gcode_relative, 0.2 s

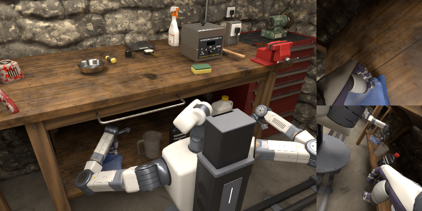R 198 -394 621, 0 -2 -100, 50 87 -1, 30, tips 15 24 125, 21 70 126, 4 69 125, -13 70 121, -28 72 109. L 581 249 469, -26 0 -97, -97 0 26, 1, tips 15 -37 126, 20 -53 126, 4 -53 126, -13 -47 122, -27 -49 109. Base. Camera -574 456 1477, 79 -35 -50, -41 -91 -2

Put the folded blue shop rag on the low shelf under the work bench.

T1 G91 G1 X0.0 Y0.0 Z0.0 A0.0 B0.0 C0.0 S30.1
T2 G91 G1 X3.3 Y-1.7 Z-9.9 A-0.2 B0.2 C0.0 S0.0
